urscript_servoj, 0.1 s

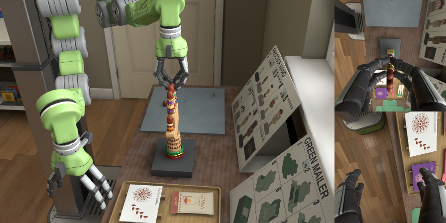R joints 72 -16 60 73 108 162 48, 200 -564 134, 0 1 -100, 98 -20 -1, 126, tips 18 -74 147, 18 74 147, -18 74 147, -18 -74 147. L joints -53 26 69 20 116 153 -11, 401 -228 280, 0 0 -100, 100 0 0, 0, tips 19 4 146, 18 -6 146, -18 -14 146, -18 14 146. Torso joints 671. Base. Camera 533 -1164 771, -14 84 -53, 99 13 -5
servoj([1.2548, -0.2734, 1.0482, 1.2668, 1.8816, 2.8230, 0.8303]) # right
rq_move(0) # right
set_thumb([0.018, -0.074, 0.147]) # right
set_index([0.018, 0.074, 0.147]) # right
set_middle([-0.018, 0.074, 0.147]) # right
set_ring([-0.018, -0.074, 0.147]) # right
servoj([-0.9227, 0.4527, 1.2019, 0.3504, 2.0269, 2.6637, -0.1976]) # left
rq_move(255) # left
set_thumb([0.019, 0.004, 0.146]) # left
set_index([0.018, -0.006, 0.146]) # left
set_middle([-0.018, -0.014, 0.146]) # left
set_ring([-0.018, 0.014, 0.146]) # left
set_torso([0.671])
set_base([0.000, 0.000, 0.0000])

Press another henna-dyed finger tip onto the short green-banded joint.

servoj([1.2540, -0.2717, 1.0481, 1.2657, 1.8815, 2.8233, 0.8311]) # right
servoj([-0.9241, 0.4460, 1.1990, 0.3430, 2.0466, 2.6380, -0.1741]) # left
set_thumb([0.019, -0.007, 0.140]) # left
set_index([0.018, 0.010, 0.138]) # left
set_middle([-0.018, 0.004, 0.138]) # left
set_ring([-0.018, -0.003, 0.139]) # left
